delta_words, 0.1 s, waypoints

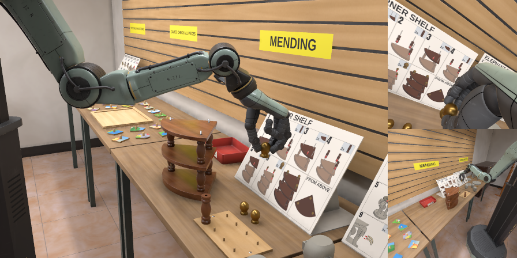R 187 329 942, -1 100 1, 99 1 16, 19, tips 20 37 148, 31 75 150, 8 75 149, -14 52 67. Base. Camera 576, 0 29 96, 100 0 0

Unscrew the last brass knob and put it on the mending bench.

R right 7 down 81 near 13 tipaway 0 close 15t503517495i498491497m500493497r500500500 B500500500
